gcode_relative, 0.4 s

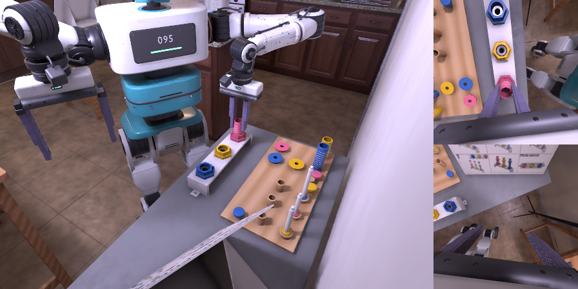R 393 -299 247, 0 0 -100, 0 -100 0, 128. L 310 176 98, 0 0 -100, -84 -54 0, 31. Base. Camera 960 -245 626, -69 36 -62, 46 89 0

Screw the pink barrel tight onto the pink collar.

T2 G91 G1 X0.6 Y0.4 Z-0.1 A0.2 B-0.5 C-46.2 S0.3
